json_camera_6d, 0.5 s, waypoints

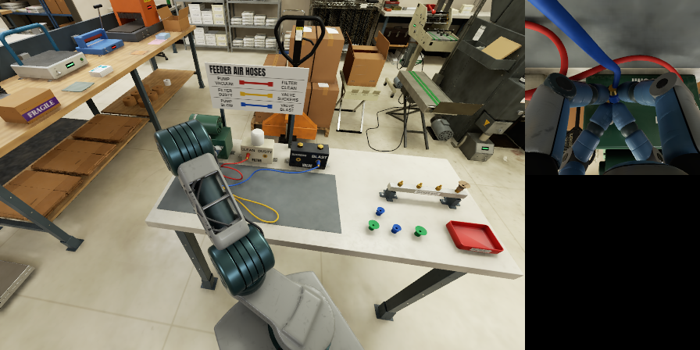R -226 -80 965, 11 -4 99, -63 -78 3, 7, tips 0 -17 154, 20 0 156, 0 9 150, -9 0 150. Base. Head -27 46. Camera 705, 0 -69 -72
{"arm": {"position": [-0.226, -0.080, 0.965], "rotation": [-0.770, 0.629, 0.109, -0.629, -0.776, 0.035], "gripper": 0.007, "thumb": [0.000, -0.017, 0.154], "index": [0.020, 0.000, 0.156], "middle": [0.000, 0.009, 0.150], "ring": [-0.009, 0.000, 0.150]}, "base": [0.000, 0.000, 0.000], "head": [-0.468, 0.806]}

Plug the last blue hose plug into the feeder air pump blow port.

{"arm": {"position": [-0.224, -0.083, 0.968], "rotation": [-0.773, 0.624, 0.114, -0.624, -0.781, 0.036], "gripper": 0.000, "thumb": [0.000, -0.009, 0.151], "index": [0.003, 0.000, 0.147], "middle": [0.000, 0.005, 0.148], "ring": [-0.005, 0.000, 0.148]}, "base": [0.000, 0.000, -0.001], "head": [-0.468, 0.806]}
